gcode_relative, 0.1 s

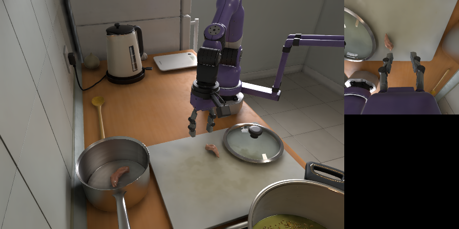R 299 28 106, 5 0 -100, 78 -62 4, 42. Camera 800 206 543, -71 -38 -59, -47 88 -1

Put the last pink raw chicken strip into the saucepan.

G91 G1 X-8.5 Y7.9 Z-6.9 A-0.3 B0.4 C2.5 S41.8
